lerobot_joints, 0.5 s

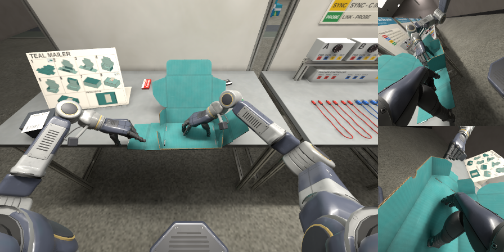R joints 28 63 -70 75 86 -73 -48, 520 -36 875, 1 2 -100, 8 100 2, 96, tips 16 -10 123, 21 104 125, 4 106 125, -13 106 122, -28 104 102. L joints 68 61 -72 83 105 -88 -73, 452 248 903, 3 -20 -98, -10 97 -20, 70, tips 15 12 123, 16 -101 125, 6 -44 75, -10 -40 66, -22 -39 60. Torso joints 541. Base. Head 0 49. Camera 111 1 1400, 66 0 -75, 0 -100 0
{"right_j1.pos": 28.5, "right_j2.pos": 63.0, "right_j3.pos": -70.4, "right_j4.pos": 74.9, "right_j5.pos": 85.9, "right_j6.pos": -72.8, "right_j7.pos": -48.5, "right_grip.pos": 100, "right_thumb_x.pos": 15.6, "right_thumb_y.pos": -9.8, "right_thumb_z.pos": 122.8, "right_index_x.pos": 21.2, "right_index_y.pos": 104.2, "right_index_z.pos": 124.7, "right_middle_x.pos": 4.0, "right_middle_y.pos": 106.0, "right_middle_z.pos": 125.0, "right_ring_x.pos": -12.8, "right_ring_y.pos": 106.3, "right_ring_z.pos": 121.8, "right_little_x.pos": -28.1, "right_little_y.pos": 104.0, "right_little_z.pos": 102.4, "left_j1.pos": 67.7, "left_j2.pos": 60.8, "left_j3.pos": -72.1, "left_j4.pos": 83.5, "left_j5.pos": 105.0, "left_j6.pos": -87.7, "left_j7.pos": -72.5, "left_grip.pos": 73, "left_thumb_x.pos": 15.4, "left_thumb_y.pos": 12.3, "left_thumb_z.pos": 122.8, "left_index_x.pos": 15.6, "left_index_y.pos": -101.0, "left_index_z.pos": 125.2, "left_middle_x.pos": 6.1, "left_middle_y.pos": -43.7, "left_middle_z.pos": 74.6, "left_ring_x.pos": -10.0, "left_ring_y.pos": -40.2, "left_ring_z.pos": 66.0, "left_little_x.pos": -21.7, "left_little_y.pos": -38.9, "left_little_z.pos": 59.6, "t1.pos": 541.1, "forward.pos": 0.0, "left.pos": 0.0, "turn_left.pos": 0.0, "pan.pos": 0.1, "tilt.pos": 48.7}

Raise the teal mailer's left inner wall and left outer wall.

{"right_j1.pos": 27.7, "right_j2.pos": 63.1, "right_j3.pos": -71.1, "right_j4.pos": 73.8, "right_j5.pos": 85.5, "right_j6.pos": -73.2, "right_j7.pos": -48.4, "right_grip.pos": 99, "right_thumb_x.pos": 16.4, "right_thumb_y.pos": -8.3, "right_thumb_z.pos": 123.3, "right_index_x.pos": 21.2, "right_index_y.pos": 106.1, "right_index_z.pos": 124.0, "right_middle_x.pos": 4.4, "right_middle_y.pos": 105.3, "right_middle_z.pos": 125.9, "right_ring_x.pos": -12.7, "right_ring_y.pos": 106.5, "right_ring_z.pos": 121.8, "right_little_x.pos": -28.3, "right_little_y.pos": 104.6, "right_little_z.pos": 102.4, "left_j1.pos": 102.2, "left_j2.pos": 33.7, "left_j3.pos": -75.6, "left_j4.pos": 86.5, "left_j5.pos": 106.0, "left_j6.pos": -87.8, "left_j7.pos": -84.4, "left_grip.pos": 73, "left_thumb_x.pos": 15.4, "left_thumb_y.pos": 12.4, "left_thumb_z.pos": 122.7, "left_index_x.pos": 15.7, "left_index_y.pos": -105.0, "left_index_z.pos": 123.3, "left_middle_x.pos": 6.0, "left_middle_y.pos": -43.3, "left_middle_z.pos": 75.0, "left_ring_x.pos": -10.0, "left_ring_y.pos": -40.2, "left_ring_z.pos": 65.8, "left_little_x.pos": -21.5, "left_little_y.pos": -38.9, "left_little_z.pos": 59.6, "t1.pos": 540.8, "forward.pos": 0.0, "left.pos": 0.0, "turn_left.pos": 0.0, "pan.pos": 0.0, "tilt.pos": 48.7}
